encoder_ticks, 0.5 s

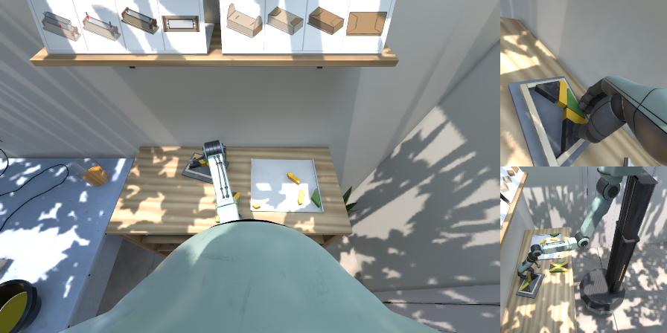R joints -16 20 80 -1 -63 2, 695 188 62, 0 0 -100, 97 24 0, 33, tips 20 30 149, 31 83 150, 9 82 150, -13 48 79. Torso joints 772. Base. Head 0 56. Camera 101 0 891, 56 0 -83, 0 -100 0
1871,2281,2953,2036,1330,2067,33,20,30,149,31,83,150,9,82,150,-13,48,79,772,0,0,2048,2047,2685

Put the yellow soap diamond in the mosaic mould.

1874,2265,3010,2027,1290,2081,42,19,26,149,31,87,149,9,87,150,-13,48,79,772,0,0,2048,2049,2685
